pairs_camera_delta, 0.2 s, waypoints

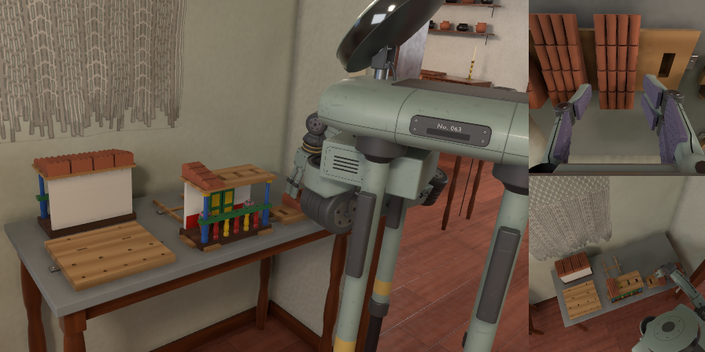R 119 44 1513, -21 86 47, -77 16 -62, 66. Base. Camera 590, 7 -94 -33

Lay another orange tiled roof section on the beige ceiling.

position x=-1 y=+7 z=+2 rotation rx=+0.0 ry=+0.0 rz=+0.0
